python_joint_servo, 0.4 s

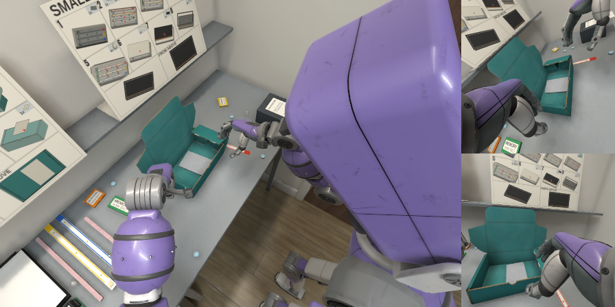R joints 32 13 -3 140 8 -91 47, 478 -165 1001, 38 37 -85, 88 -44 20, 57, tips 15 11 124, 21 83 125, 4 83 125, -12 84 122. L joints 80 32 -51 101 59 -76 8, 539 46 979, -1 0 -100, -70 72 1, 22, tips 15 -26 125, 21 -64 126, 4 -62 126, -12 -63 122. Torso joints 448. Base. Camera 228 208 1620, 30 -47 -83, -84 -54 0
right.servo_j([0.557, 0.228, -0.060, 2.447, 0.136, -1.580, 0.823])
right.gripper.move(0.057)
right.move_thumb(0.015, 0.011, 0.124)
right.move_index(0.021, 0.083, 0.125)
right.move_middle(0.004, 0.083, 0.125)
right.move_ring(-0.012, 0.084, 0.122)
left.servo_j([1.403, 0.551, -0.890, 1.768, 1.028, -1.334, 0.146])
left.gripper.move(0.022)
left.move_thumb(0.015, -0.026, 0.125)
left.move_index(0.021, -0.064, 0.126)
left.move_middle(0.004, -0.062, 0.126)
left.move_ring(-0.012, -0.063, 0.122)
torso.move(0.448)
base.move(0.000, 0.000, 0.000)

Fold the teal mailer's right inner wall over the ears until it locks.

right.servo_j([0.698, 0.233, 0.106, 2.266, 0.205, -1.760, 1.102])
left.servo_j([1.444, 0.372, -0.957, 1.593, 0.939, -1.292, 0.158])
left.gripper.move(0.012)
left.move_thumb(0.015, -0.035, 0.123)
left.move_index(0.021, -0.059, 0.125)
left.move_middle(0.004, -0.060, 0.125)
left.move_ring(-0.012, -0.061, 0.122)
